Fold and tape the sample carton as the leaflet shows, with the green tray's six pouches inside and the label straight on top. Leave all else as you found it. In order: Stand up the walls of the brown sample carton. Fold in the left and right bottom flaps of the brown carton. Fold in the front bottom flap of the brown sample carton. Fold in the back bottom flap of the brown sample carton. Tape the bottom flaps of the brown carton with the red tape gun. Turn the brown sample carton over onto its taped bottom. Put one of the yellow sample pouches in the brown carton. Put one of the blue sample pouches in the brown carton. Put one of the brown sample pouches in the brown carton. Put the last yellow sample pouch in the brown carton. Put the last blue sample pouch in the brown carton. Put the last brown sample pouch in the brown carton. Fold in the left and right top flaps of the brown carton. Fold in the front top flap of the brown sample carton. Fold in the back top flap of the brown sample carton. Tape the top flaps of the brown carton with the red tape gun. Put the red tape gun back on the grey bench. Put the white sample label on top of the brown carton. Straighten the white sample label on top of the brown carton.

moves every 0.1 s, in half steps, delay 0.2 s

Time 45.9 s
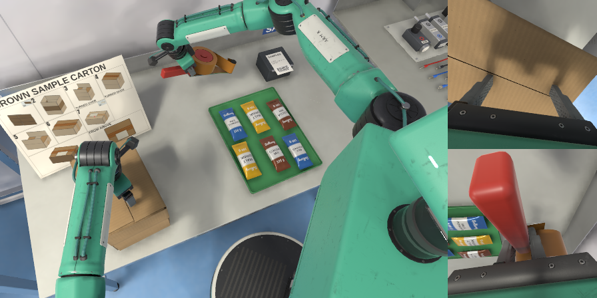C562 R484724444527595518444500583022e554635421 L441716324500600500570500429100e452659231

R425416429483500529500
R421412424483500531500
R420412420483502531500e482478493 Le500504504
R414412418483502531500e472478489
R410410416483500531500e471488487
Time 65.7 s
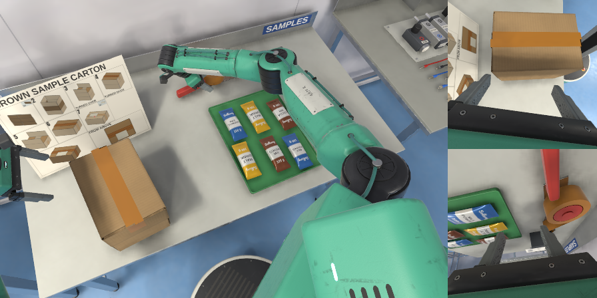C562 R503735440557579523463500593062e550658389 L399697325554582518531500405108e420653235

hold
hold
hold
hold
hold
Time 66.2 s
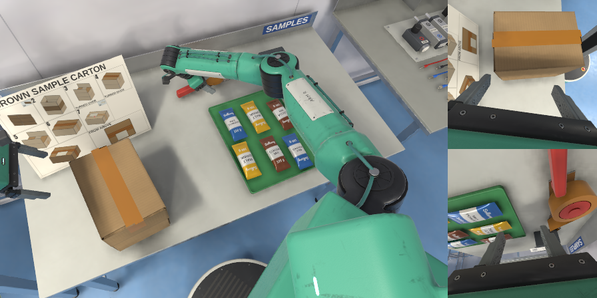C562 R505735439558579521465500594062e550658385 L398696326554582517529500404108e414653235

hold
hold
hold
hold
R475506477488502505505 L504508490502500498500
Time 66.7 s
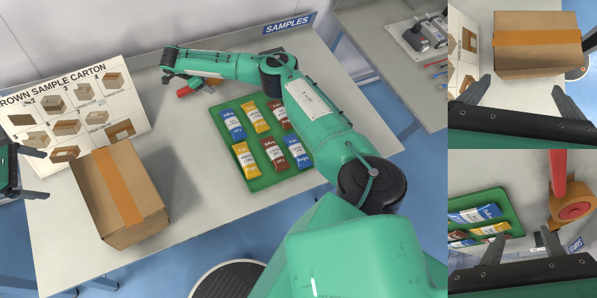C562 R504736438558579521465500594062e549658385 L398696326555582517529500404108e415653235

R448516456475502513500 L507520484502498494495
R433518437469504519500 L509528478504496492500
R431518425465506524500 L513530477504496490493
R430514413460510532500 L513530475507494486500
R430508403456514542505e504518494 L513530475507494484495
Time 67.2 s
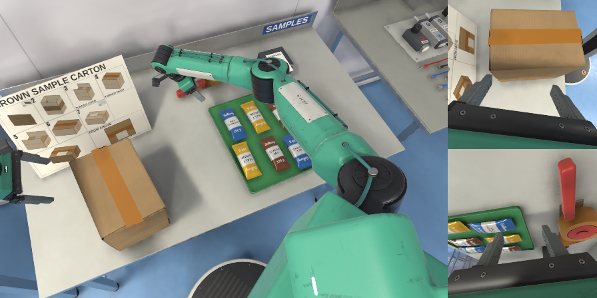C562 R491740426547588501467517593067e543661382 L400702323558579520531501405098e414659230

R439500389458516552500e550522508 L513534473509494482500
R451490380459518560503e591532514 L509536472509492480496
R464480376465518566500 L511534470509492478500
R472472377471518571503 L511532472511490476495
R478466379477516573500 L511534474511490474500
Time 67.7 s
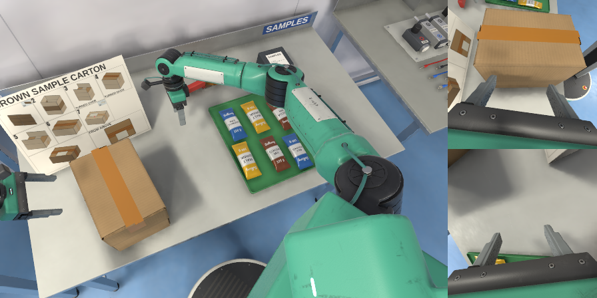C562 R476740400505594465466534588075e555666383 L402711317568567529537502407089e414668222

R479464381481514575500 L509534476511490474496
R479466383485510575500e607532473 L513532481511490474500
R481468387491506572500 L515530485511490476500
R481470395495502568500 L518526491511492478500
R483474401497500562505 L520524497509492480500
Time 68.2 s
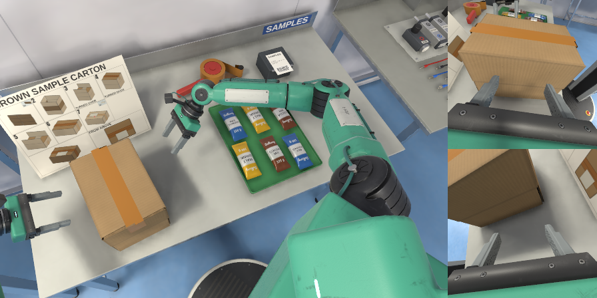C562 R470732368443568453456523587078e589676380 L405720311578546542546501411080e418680215

R480480413500498554500 L520522503507494484500
R481484427500496544497 L518518505505496488500
R488492455501498526500 L512508503
R497496484500500510500 L506500500502500498500
hold
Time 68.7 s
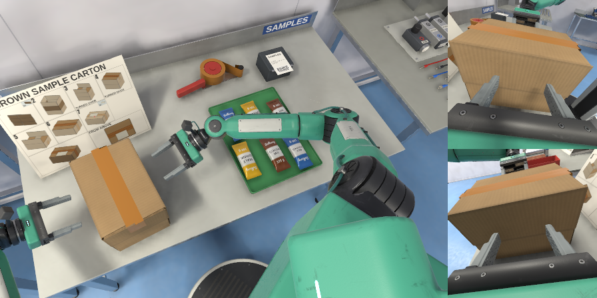C562 R464727345419532451448500586080e601693366 L410727312582531549551500414080e424688215

hold
hold
hold
R487506487 L514506505
R471514477 L527516513498498500500e506506506
R471514477 L529514513
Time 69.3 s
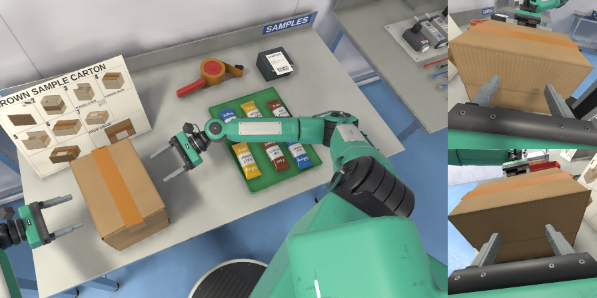C562 R463727344419531451448500586080e600694365 L411727312582531549551500414080e424688216

R479508483 L522506509
R485502487e478502503 L518500507
R488500489 L516498507
R494500494 L510498502
hold
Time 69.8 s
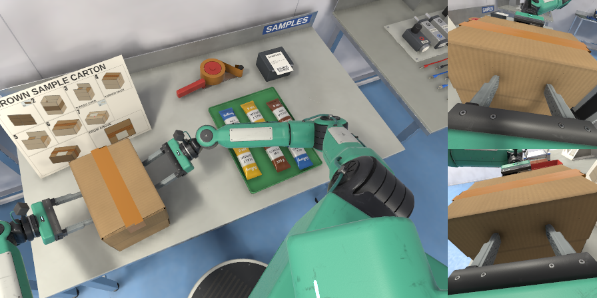C562 R458730340419531451448500586080e594696364 L416730316581531549552499414080e425690215

hold
R496474494488500495500 L508474500490500492500
R496450494472500491500 L508452500481500481500
R496440496464500488500 L508444502475498475500
R498444496460502488500 L510448500471498471500
R498454494459502486500 L510456500469496469500
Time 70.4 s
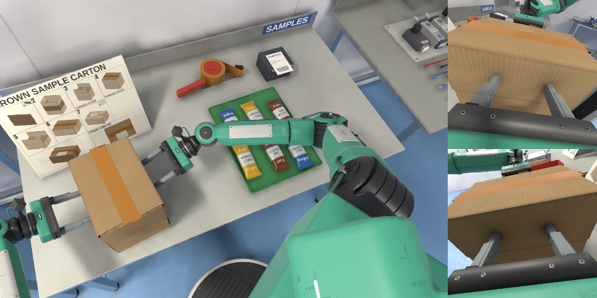C562 R457723340420528447449514585080e594694366 L416724315584528547551486415080e424688216

R498464492457504486500 L508464500466494466500
R498472492453504484500e490504500 L508472500464494464500
R498480494449506482500e492506498 L510480500462492464500e501494514
R498488494447506482500e492512492 L512490501460490464500e504500506
R498496492447508480500 L512498501458488462500e506508502
